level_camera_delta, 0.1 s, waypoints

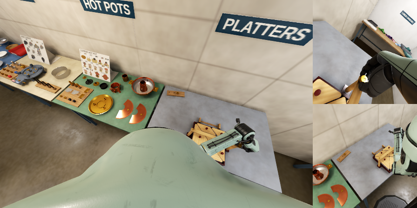R 588 776 149, 1 100 0, 94 -1 -34, 17, tips 20 39 148, 31 74 150, 8 74 149, -14 52 67. Base. Camera 1774, 0 85 53, 100 0 0

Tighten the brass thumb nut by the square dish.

R499500498500509501485t504531488i497484494m499485493r500499501 B500500500
